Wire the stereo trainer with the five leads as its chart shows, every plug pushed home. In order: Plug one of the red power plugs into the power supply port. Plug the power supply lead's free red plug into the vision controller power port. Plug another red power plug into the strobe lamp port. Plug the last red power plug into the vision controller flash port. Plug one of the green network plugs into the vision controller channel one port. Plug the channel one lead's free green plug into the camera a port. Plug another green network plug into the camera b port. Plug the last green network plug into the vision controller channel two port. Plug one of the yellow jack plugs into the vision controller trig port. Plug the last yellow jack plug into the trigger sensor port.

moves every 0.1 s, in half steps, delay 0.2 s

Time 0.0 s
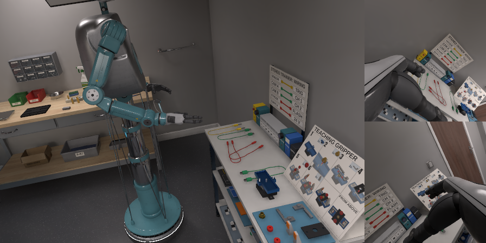C527 R493646551579529555559492420096t515488623i521606624m504606625e380599546 L446651671548515414417476450096t515512623i521394624m504394625e345602716

hold
R503490498497496504500 L501492511503500501500
R509472495494492506500 L504478528504498503500
R515452494491486509500 L508462548507496505500
R520438491490482515500 L511450565512496505500
R524428489486478517500 L512442576515494506500
R525422488485478518500 L514438579516494507500
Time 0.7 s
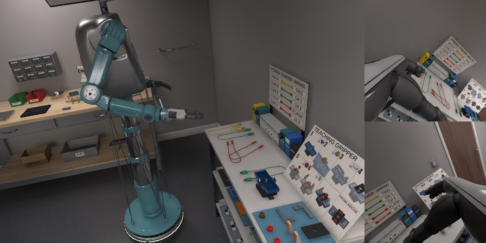C527 R496637550571537560567492426096t515488623i521606624m504606625e379595540 L448644681549522416419477447096t515512623i521394624m504394625e343597725

R525420488483476519500 L514436579516494507500
R525420488484476520500 L515434581517494506500
R526422490486476519500 L514434582517492506500
R525426491486478517500 L514436582519492505500
R522434494487480514500e547430441 L514436579519494505500
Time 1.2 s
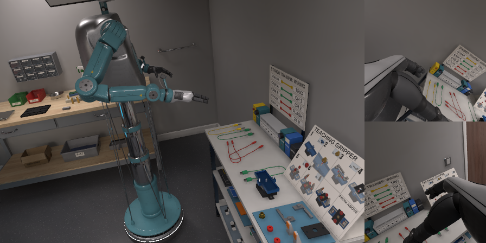C527 R501617547549557566582496443096t515488623i521606624m504606625e387580519 L452628702552538423424481439096t515512623i521394624m504394625e344581744

R520444495491484512500e539452462 L514434579519494505500
R512462498493490508500e525472479 L515434581519492505500
Re511488491 L514434579520492507500
R501496497 L515432576522492506500
R501500497 L516432574522492506500e501442513
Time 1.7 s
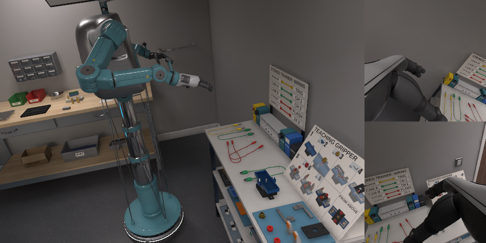C527 R505605546535566567588500453096t515488623i521606624m504606625e396568509 L455613722554552434428487432096t515512623i521394624m504394625e347563756

L516432574521492504500e486472499
L513434573519494505500e481488495
L510440563517494506500e488498495
L509450552515494506500e493512495
L507466533510496501500
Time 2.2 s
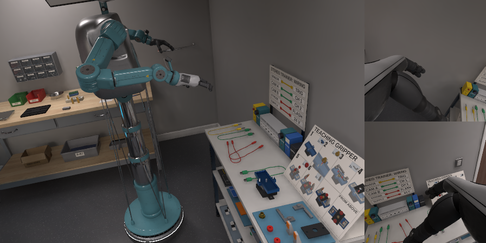C527 R505605546535566567588500453096t515488623i521606624m504606625e396568509 L460596742554566448433497426096t515512623i521394624m504394625e347549760

L503484514504498500500
hold
hold
hold
B503498502
B512492506
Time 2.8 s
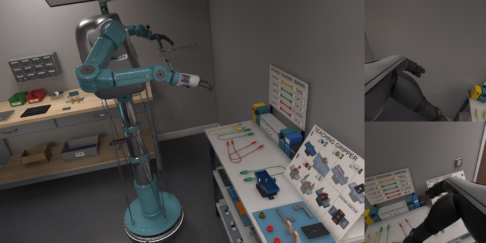C527 R505605546535566567588500453096t515488623i521606624m504606625e396568509 L461590747554570453435500424096t515512623i521394624m504394625e346550759

B524485512
B534479518
B543473522
B549470525
R502500499500498500500 B552468527
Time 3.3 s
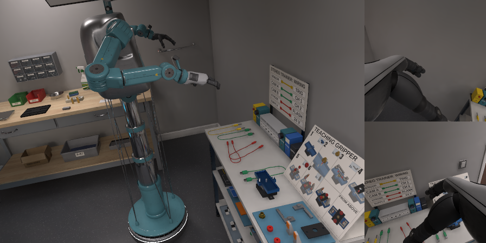C527 R517605547533566568590500456096t515488623i521606624m504606625e410568506 L466590747556569455437500422096t515512623i521394624m504394625e352550754

R498500501 B551469527
B547471525
B541474522
B533479517
L494500501 B523486512
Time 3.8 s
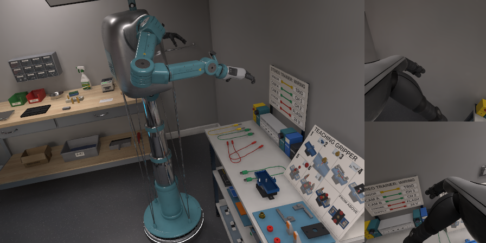C527 R561606553525566571594500467096t515488623i521606624m504606625e462567500 L489590746560570461446500416096t515512623i521394624m504394625e375550741

B512493506
hold
hold
hold
hold
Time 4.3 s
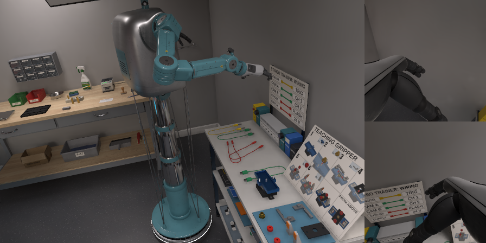C527 R573606556523566572595500470096t515488623i521606624m504606625e472567500 L495590747562570463449500414096t515512623i521394624m504394625e380550738

hold
hold
hold
hold
hold
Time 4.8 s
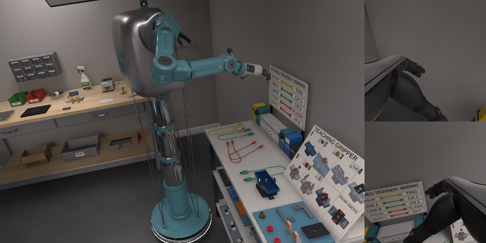C527 R573606556523566572595500470096t515488623i521606624m504606625e472567500 L495590747562570463449500414096t515512623i521394624m504394625e380550738

hold
hold
R500504500e499510503 L500504500e499512498
R498512501e497526506 L498512501e498528497
R498522501e495538507 L500522500e499544494
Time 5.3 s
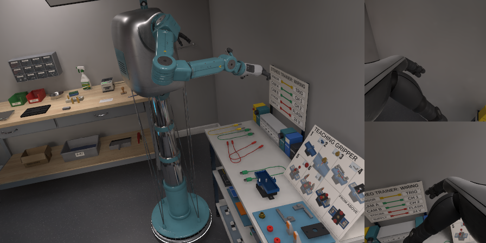C527 R573606556523566572595500470096t515488623i521606624m504606625e472567500 L495590747562570463449500414096t515512623i521394624m504394625e380550738

R500528500e495546507 L500530500e499552494
R502536499e495552507 L500536500e499560494
R502542499e496558509 L500544500e501566493
R500550500e496560509 L500550500e501568493
R500554500e496560509 L500554500e501568493
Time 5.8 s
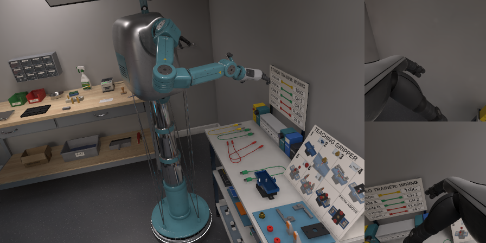C527 R573612556523566572595500470096t515488623i521606624m504606625e471578502 L495597747562570463449500414096t515512623i521394624m504394625e379562737

R500552500e496558509 L500550500e501564493
R500546500e497552506 L500544500e501558493
R500538500e497546504 L500538500e500554496
R500538500e497548504 L500538500e500554496
R500542500e498550505 L500542500e502556495
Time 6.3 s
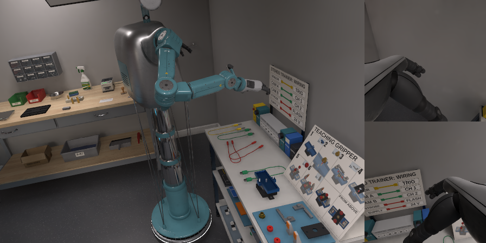C527 R573626556523566572595500470096t515488623i521606624m504606625e470595504 L495611747562570463449500414096t515512623i521394624m504394625e380582735

R500542500e498548505 L500542500e502554495
R500540500e499546503 L500540500e503552496
R500542500e499548503 L500542500e503554496
R500546500e498552505 L500546500e502558495
R500542500e498550505 L500544500e502556495
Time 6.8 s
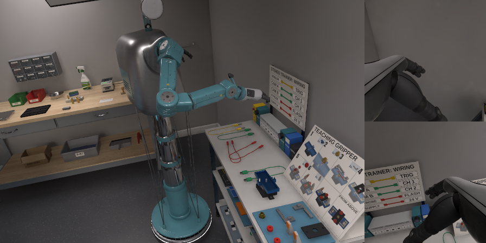C527 R573636556523566572595500470096t515488623i521606624m504606625e469605505 L495621747562570463449500414096t515512623i521394624m504394625e380593734

R500544500e498548505 L500544500e502556495
R500542500e500548504 L500542500e503554496
R500544500e498550505 L500544500e504556495
R500542500e500548504 L500542500e504556495
R500544500e500548504 L500542500e504556495
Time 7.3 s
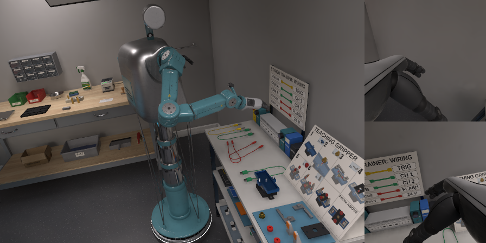C527 R573648556523566572595500470096t515488623i521606624m504606625e469619507 L495632747562570463449500414096t515512623i521394624m504394625e380608732

R500544500e500548504 L500544500e504556495
R500544500e498550505 L500546500e504556495
R500546500e498550505 L500546500e503558494
R500548500e499550507 L500546500e505560493
R500544500e499548507 L500544500e505556493
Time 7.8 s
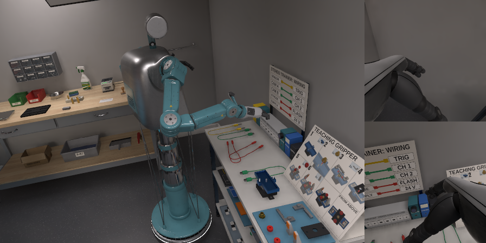C527 R573660556523566572595500470096t515488623i521606624m504606625e469634508 L495645747562570463449500414096t515512623i521394624m504394625e381626731

R500542500e499546507 L500542500e503554494
R500540500e500546504 L500540500e504554495
R500542500e498548505 L500542500e506558494
R500544500e499550507 L500546500e507560492
R500542500e499550507 L500542500e507558492
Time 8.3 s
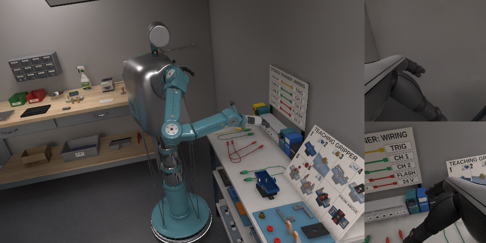C527 R573671556523566572595500470096t515488623i521606624m504606625e468644509 L495656747562570463449500414096t515512623i521394624m504394625e382638729

R500536500e499548507 L500534500e506556494
R500526500e501542506 L500526500e507550496
R500518500e498530505 L500518500e507538496
R500510500e498518505 L500510500e506524494
Le504512495
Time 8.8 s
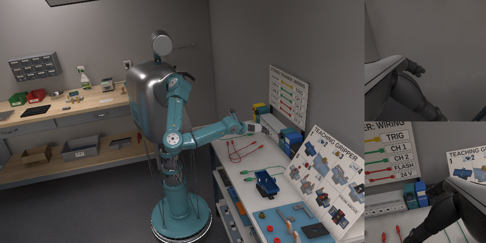C527 R573681556523566572595500470096t515488623i521606624m504606625e468657511 L495666747562570463449500414096t515512623i521394624m504394625e383653727

hold
hold
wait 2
Ri499500500m500493500
Ri497500500m500467494
Ri495500500m501444473
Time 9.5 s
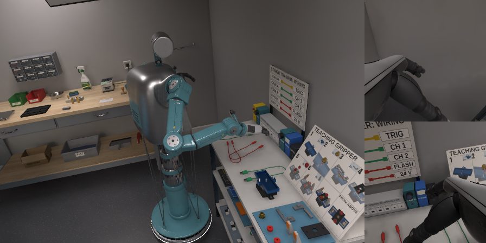C527 R573682556523566572595500470096t515488623i521606624m504606625e468659512 L495667747562570463449500414096t515512623i521394624m504394625e384656727

Ri495500500m502448456
Rm502470459
hold
Rm500497492
Rm500499495
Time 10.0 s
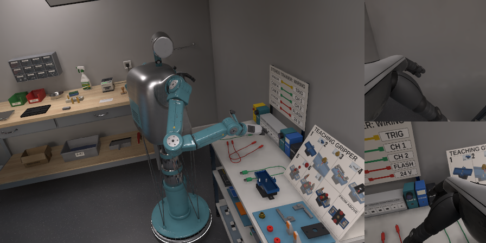C527 R573682556523566572595500470072t515488623i515605624m506545582e468659512 L495667747562570463449500414096t515512623i521394624m504394625e384656727

hold
R501502502t500502501i500492502
R500512512498506501500t500507502i500487502
R502526524496514505500t500512501i500484497
R504540539492520507500t500512501i500488494
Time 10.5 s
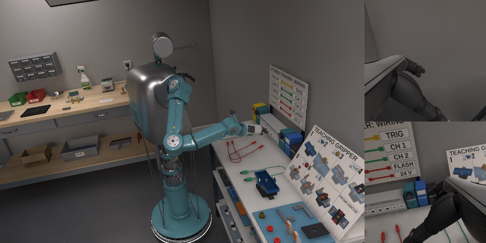C527 R573682556523566572595500469069t515488623i515601625m506543575e468660513 L495667747562570463449500414096t515512623i521394624m504394625e384656727

R505550550489526509500t500510500i500489487
R506556556489530509500i500489485
R505558559488532507500t500502498i501489489
R506558561486532508500t500505493i501490494
R506558561487532510500t500510486i501491498
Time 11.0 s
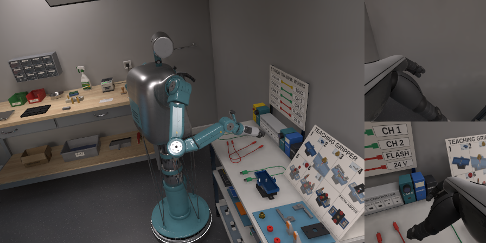C527 R574695568533573560586503449042t515503625i515578611m506543575e469678531 L495667747562570463449500414096t515512623i521394624m504394625e384656727

R508560560487532510500t501511483i501495499e518542598
R508560560487532510500t501510487i501495500e526526575
R507558558487530510500t501509493i500496500e534518557
R506554556487528510500t501510498e541514548
R506546547489524509500t500506499m500500499e540510539
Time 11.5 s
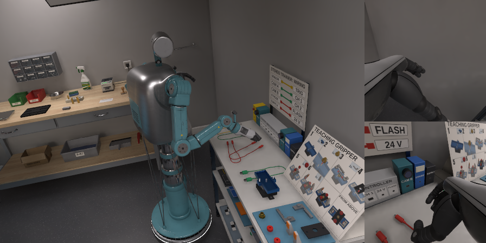C527 R577709582541581543570503428025t516516609i517569607m506543575e473688552 L495667747562570463449500414096t515512623i521394624m504394625e384656727

R505538538491520505500t501509498i502490496m500500497e535506531
R503522521495512503500t500499500i500499500m500501500e523504517
R501508506t501502501i500501501m500500501
Rt500502500i500500501m500500501
Rt501512496i502490495m500500497
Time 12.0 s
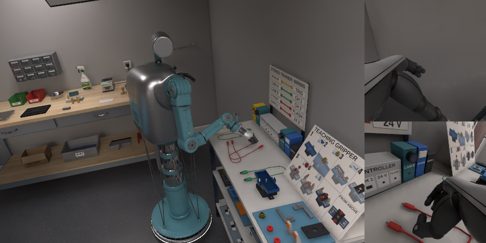C527 R578720592543586527554500416011t517526606i518562606m506543573e483690562 L495667747562570463449500414096t515512623i521394624m504394625e384656727

Rt500501500i500501500m501500500
R507504501m500500501e509498495
R523512501i498508503e530496488
R539522501e543496487
R549526502e547496499
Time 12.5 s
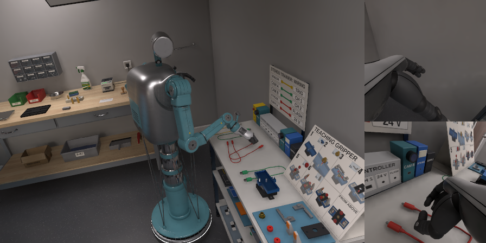C527 R579721592542586527554500416007t517531606i518562606m507543573e483690561 L495667747562570463449500414096t515512623i521394624m504394625e384656727

R548528503
R536526503
R521528500
R509528500
R504526500
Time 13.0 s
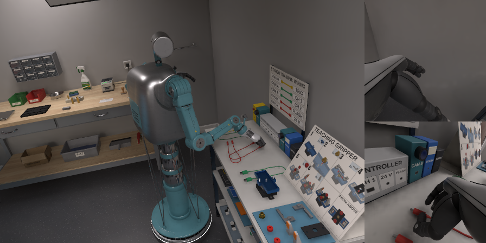C527 R590728593542586527554500416011t517528607i517566607m506543574e494689562 L495667747562570463449500414096t515512623i521394624m504394625e384656726

R501522502
R500514500
hold
R499502498
R500502500t500502500i500498500
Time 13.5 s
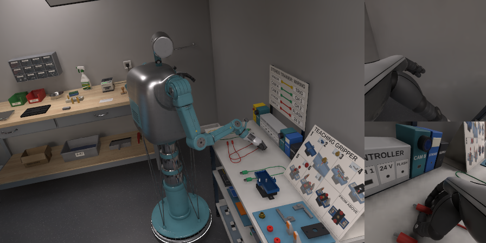C527 R591733593542586527554500416011t517528607i517566607m506543574e494689563 L495667747562570463449500414096t515512623i521394624m504394625e384656726

Rt500505500i501495500
hold
Ri501495500
Ri500495500
Ri500495500
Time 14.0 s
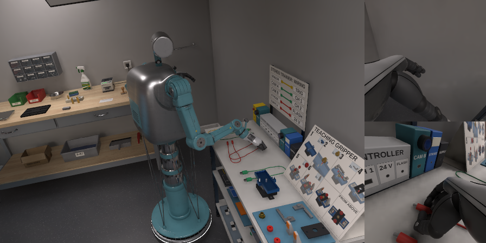C527 R591734593542586527554500416005t518532606i518562608m506543574e494689563 L495667747562570463449500414096t515512623i521394624m504394625e384656726

Rt499502500i500495500
Rt499499499i500499499
Rt500504497i501496497m500500498
Rt501508495i502493495m500500497
Rt501507497i501494497m500500497
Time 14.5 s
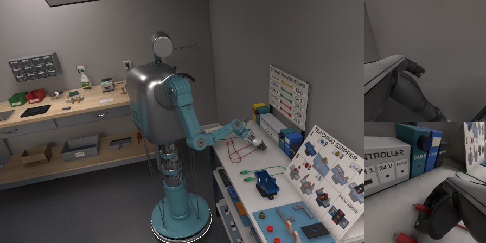C527 R591734593542586527554500416003t518533606i518558608m506543574e494689563 L495667747562570463449500414096t515512623i521394624m504394625e384656726

Rt500503499i500496499m500500497
Rm500500497
Rm500500497
Rm500500497
hold
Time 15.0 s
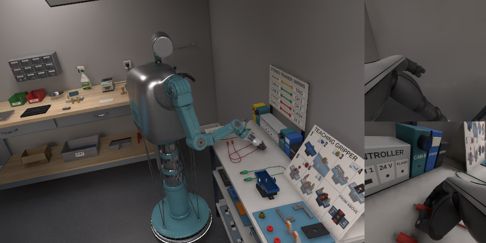C527 R591734593542586527554500416001t518534606i518557608m506543568e494689563 L495667747562570463449500414096t515512623i521394624m504394625e384656726

R500490500t501505498i501494497m500500497
R500468500t501508496i502491495m500500497
R499452487500504500500
R495456462498514501500t501509496i502491495m500501498
R491468434498524505500e496498481
R490482409502530508500m500501499e496496472
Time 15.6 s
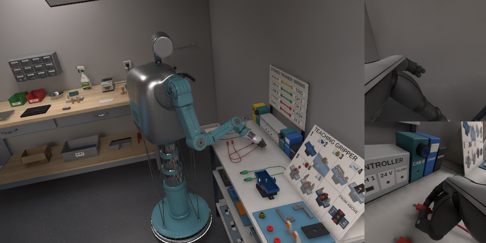C527 R591727591543586526552500415000t518534606i519556607m506543564e494689561 L495667747562570463449500414096t515512623i521394624m504394625e384656726

R502494393509530511500t501510495i501490495m500501499e503494469
R526500391515524515500t502509496e524490468
R546500398517522514500e545484475
R559496405512522509500t502511495e559480483
R561496416504522507500t502513493i503488493e564478492
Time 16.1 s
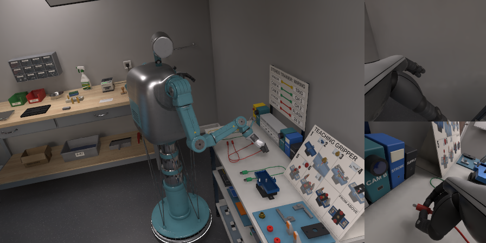C527 R591724568541589522532509406001t518534606i519556608m506545563e495688555 L495667747562570463449500414096t515512623i521394624m504394625e384656726

R557498434500520504500t502515492i503487492
R552502457499516503500t502517491i503485490
R543508483t502519489i504483488
R531510499t502520488i504481487
R515506503
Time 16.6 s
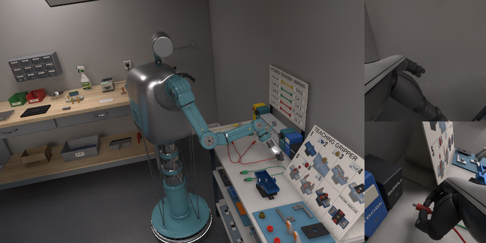C527 R607724548539590520513516402001t518535606i519556608m506545563e513682554 L495667747562570463449500414096t515512623i521394624m504394625e384656726

Rt502517490i503484489
Rt502513493i503487492m500500498
Rt501509495i501491494
Rm500500499
Rm500500501
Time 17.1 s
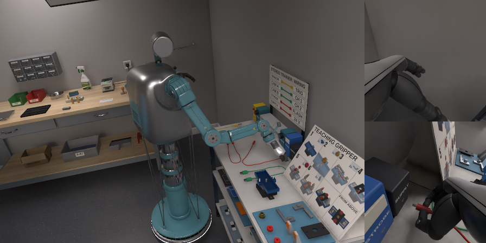C527 R610725548539590519513515402001t518535606i519556608m506545562e515681555 L495667747562570463449500414096t515512623i521394624m504394625e384656726

R507500501
R517500502499502498500
R523500503500504496500
R523500503500504496500
R517500502
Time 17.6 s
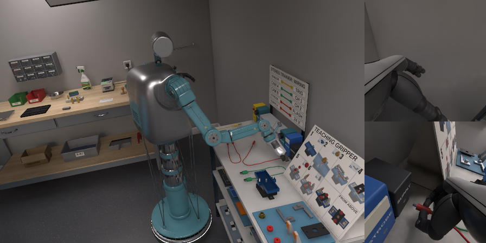C527 R612725548540590519512515402001t518534606i518556608m506545562e517680556 L495667747562570463449500414096t515512623i521394624m504394625e384656726

R514500501
R510500501
R510500501
R508500502t502511495i502490494
Rt503513493i503488492
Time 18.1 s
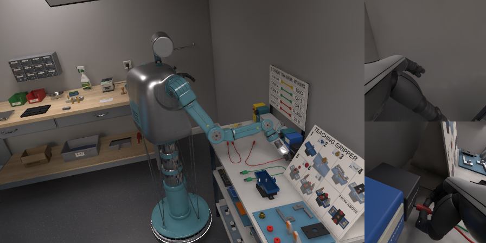C527 R616725549542589518511515402001t518534606i518556608m506545562e520679558 L495667747562570463449500414096t515512623i521394624m504394625e384656726

Rt503515492i503486491
Rt503517490i504484489
Rt503519489i504483488
R507498501t504523485i505479484
R513498502t504525484i505478483
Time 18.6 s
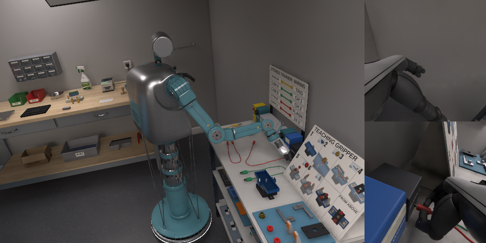C527 R616725549542589518511515402001t518535606i519556608m506545562e520678558 L495667747562570463449500414096t515512623i521394624m504394625e384656726

R517496506t504525483i506477482
R522496506
R522496506
R522494506
R522494506
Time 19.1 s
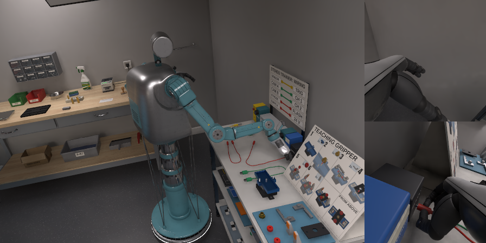C527 R617725549541589518510515402000t517535606i518556608m506545562e522678559 L494667747562570463449500414096t515512623i521394624m504394625e384656726

hold
hold
hold
R509496504
R503498501
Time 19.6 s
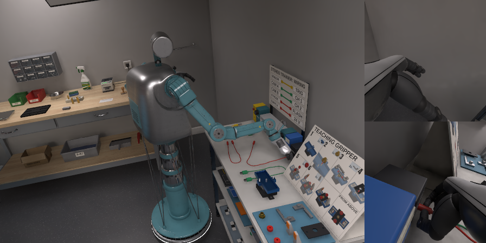C527 R619725550541589518510515402000t516536605i518557608m506545562e523677560 L494667747562570463449500414096t515512623i521394624m504394625e384656726

R497498499
R492500498
hold
hold
hold
